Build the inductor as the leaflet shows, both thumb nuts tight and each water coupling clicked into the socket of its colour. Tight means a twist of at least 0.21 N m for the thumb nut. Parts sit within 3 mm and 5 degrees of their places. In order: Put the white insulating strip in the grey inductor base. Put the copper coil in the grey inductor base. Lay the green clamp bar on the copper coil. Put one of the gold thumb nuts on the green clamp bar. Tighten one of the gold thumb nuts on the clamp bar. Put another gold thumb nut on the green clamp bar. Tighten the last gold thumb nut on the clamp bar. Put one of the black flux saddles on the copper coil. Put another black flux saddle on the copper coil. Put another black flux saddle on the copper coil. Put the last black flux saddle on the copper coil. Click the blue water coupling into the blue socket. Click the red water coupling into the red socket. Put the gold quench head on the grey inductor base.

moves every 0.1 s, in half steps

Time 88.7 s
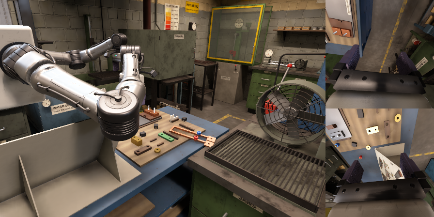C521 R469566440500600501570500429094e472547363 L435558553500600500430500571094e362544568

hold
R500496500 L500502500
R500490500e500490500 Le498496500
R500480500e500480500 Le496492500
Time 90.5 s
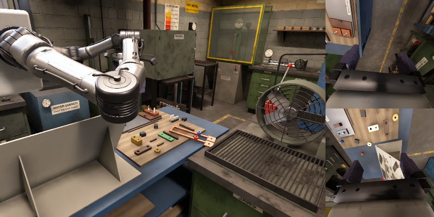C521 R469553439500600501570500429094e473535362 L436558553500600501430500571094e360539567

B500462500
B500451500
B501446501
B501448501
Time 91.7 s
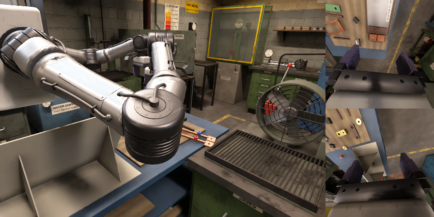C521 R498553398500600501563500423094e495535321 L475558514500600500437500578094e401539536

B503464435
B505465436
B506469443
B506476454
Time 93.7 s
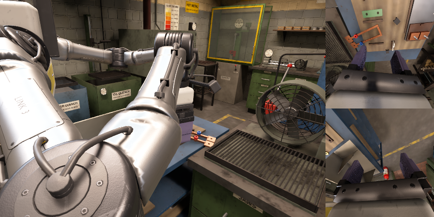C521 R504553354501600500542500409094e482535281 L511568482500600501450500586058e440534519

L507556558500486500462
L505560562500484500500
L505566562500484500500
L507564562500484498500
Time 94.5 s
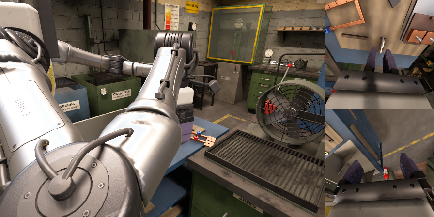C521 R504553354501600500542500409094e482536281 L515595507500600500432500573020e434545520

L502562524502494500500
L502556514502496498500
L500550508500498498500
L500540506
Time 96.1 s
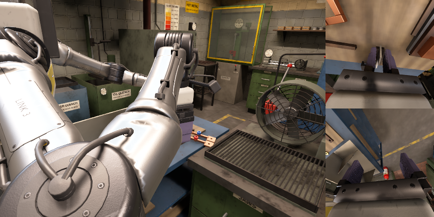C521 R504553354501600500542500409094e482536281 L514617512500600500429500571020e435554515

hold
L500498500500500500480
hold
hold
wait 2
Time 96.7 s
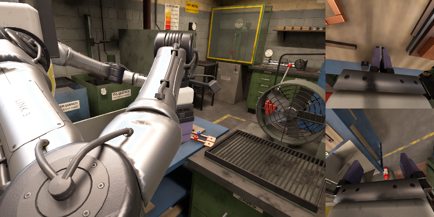C521 R504553354501600500542500409094e482536281 L514617512500600500429500571004e435554515

hold
hold
hold
L500496500
L500490500
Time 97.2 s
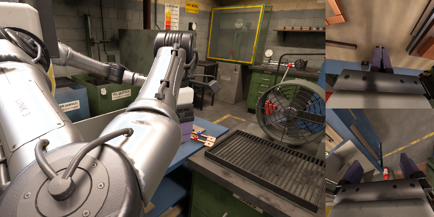C521 R504553354501600500542500409094e482536281 L514616511500600500429500571003e435554515

L500480500
L498470500
L498456500
L500448500
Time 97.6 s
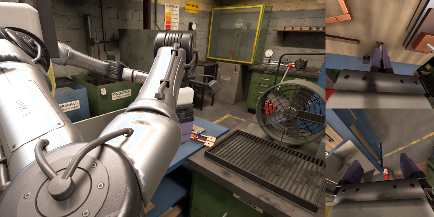C521 R504553354501600501542500409094e482536281 L514608511500600500429500571003e434551517

L498444500
L492444502e492472520
L482452506
L470462508
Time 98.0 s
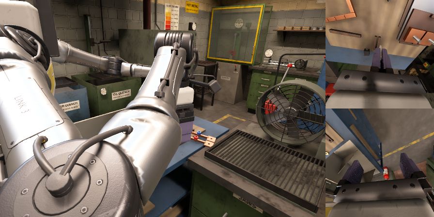C521 R504553354501600501542500409094e482535281 L511597512500600500429500571003e431546522

L456476509
L442486511
L434496513
L430502515
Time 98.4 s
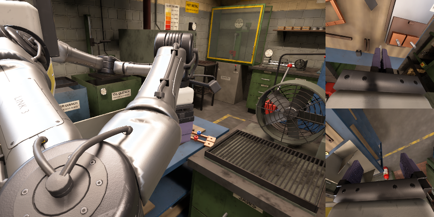C521 R504553354501600501542500409094e482535281 L499595515500600500429500571003e420546530

L428504517
L430502517
L438504515
L446508513e450492523
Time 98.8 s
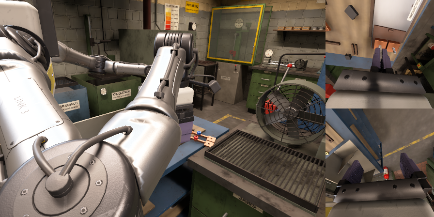C521 R504553354501600501542500409094e482535281 L484595519500600500429500571003e406547537

L456512509
L468516508
L480522504
L490526504
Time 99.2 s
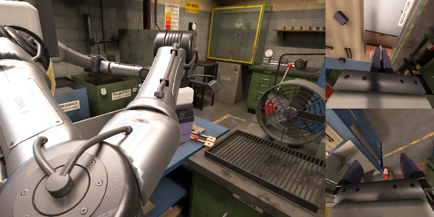C521 R504553354501600501542500409094e482535281 L478599520500600500429500571003e399546540

L496528504
L498528502
L500522500
L500514500
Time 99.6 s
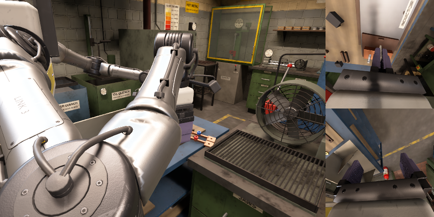C521 R504553354501600500542500409094e482535281 L477605520500600500429500571003e399549539

hold
hold
L500500500
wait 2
L500502500
L500504500
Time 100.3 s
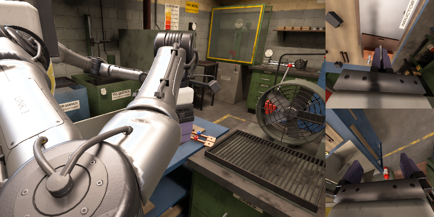C521 R504553354501600500542500409094e482535281 L477605520500600500429500571003e399549539

L498506500500502500500
L498508502
L498512502
L500514500
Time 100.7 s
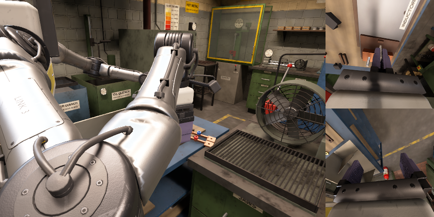C521 R504553354501600500542500409094e482535281 L477608521500600500430500571003e398550539

L500514500
L498512500
L498510500
L500510500
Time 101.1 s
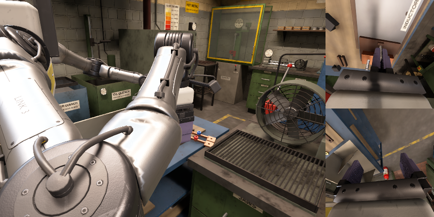C521 R504553354501600500542500409094e482535281 L477610520500600500430500571003e398551538

L500510500
L500508500
hold
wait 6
L500502500500500498515
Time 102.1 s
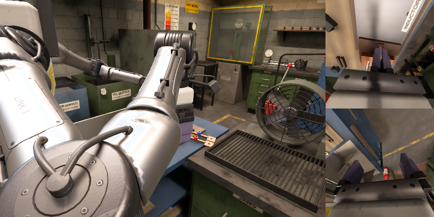C521 R504553354501600500542500409094e482535281 L477611520500600500430500571003e399552538

L500502500500500498509
hold
hold
hold
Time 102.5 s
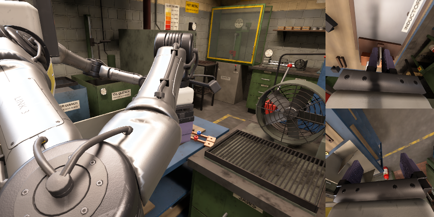C521 R504553354501600500542500409094e482535281 L477612520501600500430501571012e398552538

hold
L500498500500500500540
L500494500500500500540
L502486500502500500540
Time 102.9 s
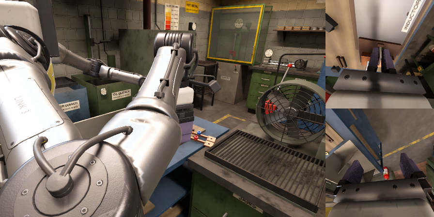C521 R504553354501600500542500409094e482535281 L477611520501600500430501571012e398552538

L502476500502500500540
L502468498500500500540
L500458500500500500540
L498450500500500500540
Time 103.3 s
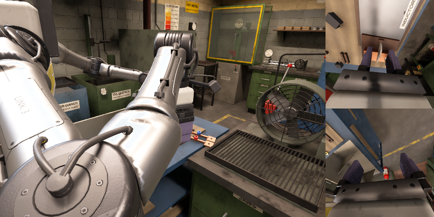C521 R504553354501600500542500409094e482535281 L477604520501600501430500571041e398549539

L498448502500500502535
L498454502
L500462502
L500474500
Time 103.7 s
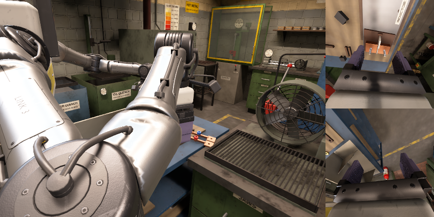C521 R504553354501600501542500409094e482535281 L477594521500600501430500571076e398545541

L500482500
L500490498
hold
hold
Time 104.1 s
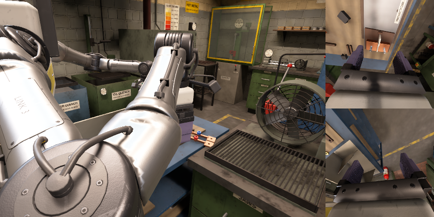C521 R504553354501600500542500409094e482535281 L477592520500600501430500571076e398544541

L500500500
hold
B500500497
B500500486
B500500470
B500500454
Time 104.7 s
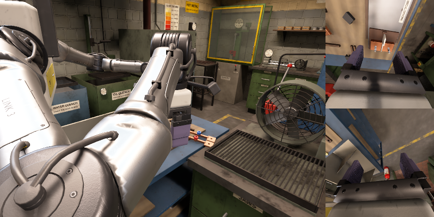C521 R502553350501600501538500408094e477535277 L482591517500600501433500574076e404544540

B500500442
B500500434
L500500500 B500500432
B500500435
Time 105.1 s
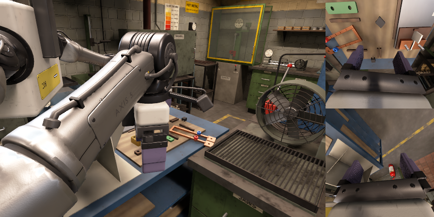C521 R491553329501600500520500402094e452535262 L503592496500600501448500586076e431544535

B500500442
B500500453
B500500467
B500500484
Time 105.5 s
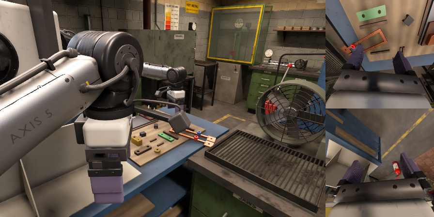C521 R480553314501600500506500400094e431535254 L516592478500600501461499592076e451544527

hold
hold
hold
hold
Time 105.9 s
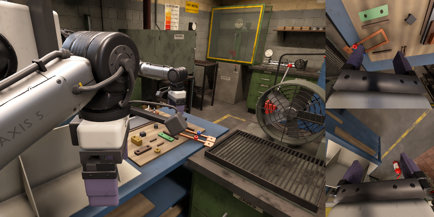C521 R479553314501600500505500400094e431535254 L517591478500600501462500592076e451544527

L502502498500502500494
L504502498500504500500
L506504498500510502500
L510508496500514502504
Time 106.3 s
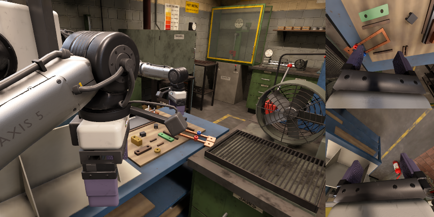C521 R479553314501600500505500400094e431535254 L517592478500600501466499594076e452545526

L516514492500518502500
L522516490500522502500
L526518490500526504500
L528518488502530504500
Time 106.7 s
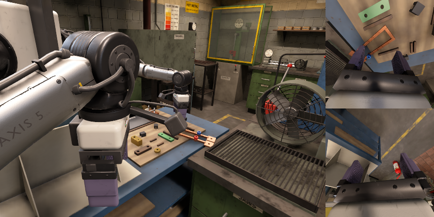C521 R479553314501600500505500400094e431535254 L522595476498600501481499598070e456546522

L528518490502532502500
L528520490500530502500
L526522492500530504500
L526522492502530504500
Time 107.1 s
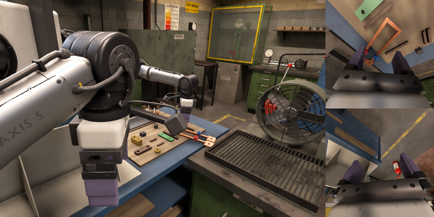C521 R479553314501600500505500400094e431535254 L528600474495600502505498600070e461547516

L528520490502532502500
L530518490502532502500
L528520492502530502500
L526522494502528502500
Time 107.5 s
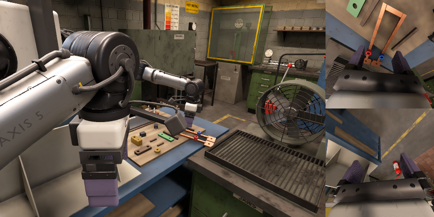C521 R479553314501600500505500400094e431535254 L534604472494600505529497596070e467548509

L520528494502524502500
L516534494502518502500
L508538496502512500500
L502536500502506500500
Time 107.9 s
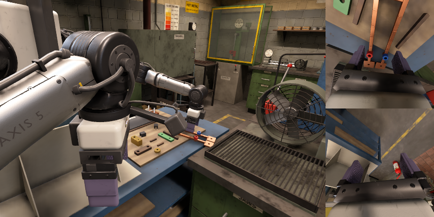C521 R479553314501600500505500400094e431535254 L538611471493600507542497591070e469550503

L498532504
L498528504
L498528502
L498528502
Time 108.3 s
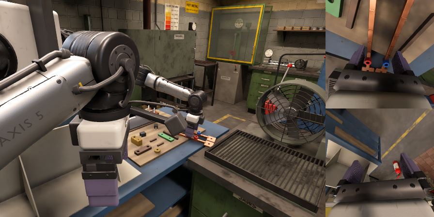C521 R479553314501600500505500400094e431535254 L537618472493599508543496590070e469553501

L498522502
L500512504e502498500
hold
L502500502
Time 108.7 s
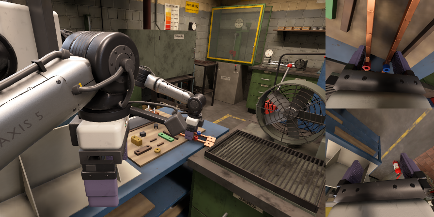C521 R479553314501600500505500400094e431535254 L537621472493599508543496590070e469553501

hold
hold
hold
hold
L500500498
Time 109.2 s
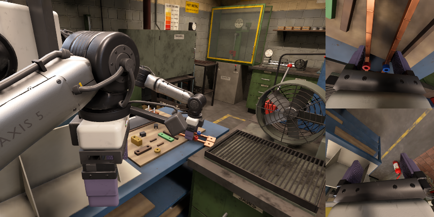C521 R479553314501600500505500400094e431535254 L537621472493599508543496590070e469553501

hold
L500500496
L500500496500502500460
L500500496500502500460
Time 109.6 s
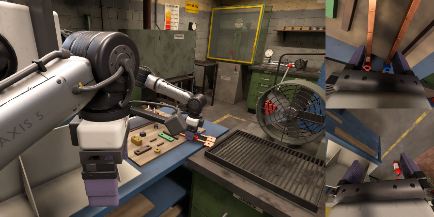C521 R479553314501600500505500400094e431535254 L537621471493599508543496590070e469553500

L500500498500500500460
L500500500
L500500500498500500460
L500500500498500500490
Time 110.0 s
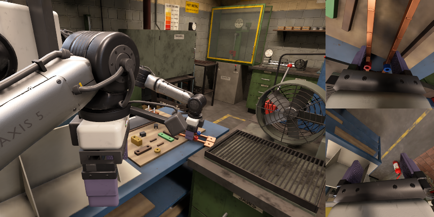C521 R479553314501600500505500400094e431535254 L537621471493600507543496590062e469553501

L500500500500500500490
L500500500500500502490
hold
L500500500500500500500
